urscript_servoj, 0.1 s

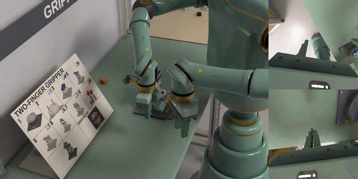R joints 96 0 -111 77 -107 83 -90, 457 38 970, 0 0 -100, -63 -78 0, 4. L joints 113 58 -109 110 129 -100 81, 440 290 1094, 1 0 -100, 1 -100 0, 34. Torso joints 398. Base. Camera 855 1140 1923, -25 -78 -58, -94 34 -6
servoj([1.6709, 0.0071, -1.9377, 1.3428, -1.8733, 1.4486, -1.5708]) # right
rq_move(245) # right
servoj([1.9761, 1.0102, -1.9065, 1.9162, 2.2464, -1.7466, 1.4180]) # left
rq_move(175) # left
set_torso([0.398])
set_base([0.000, 0.000, 0.0000])

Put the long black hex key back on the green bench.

servoj([1.5796, -0.0191, -1.9823, 1.2785, -1.9159, 1.3768, -1.5511]) # right
rq_move(255) # right
set_base([0.000, 0.000, 0.0003])
